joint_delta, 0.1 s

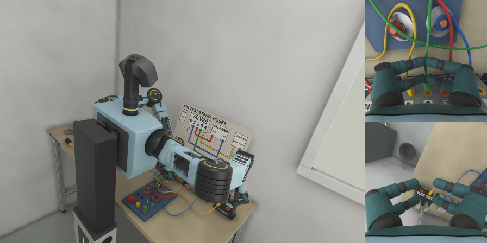R joints 57 122 -67 132 -81 75 73, 270 -450 220, 0 0 -100, -50 87 0, 22, tips 19 -19 109, 19 19 109, -19 19 109, -19 -19 109. L joints 103 -5 -133 105 89 -45 14, 327 -27 44, 5 -1 -100, 6 100 0, 0, tips 19 6 110, 19 -8 110, -19 -7 110, -19 7 109. Torso joints 831. Base. Camera -439 -681 856, 72 57 -39, 66 -73 15

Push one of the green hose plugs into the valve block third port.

R500500500500500500500501t500500500i500501500m500500500r500500500 L500502500497503499494501t500496498i500505497m500505497r500496497 B500500500
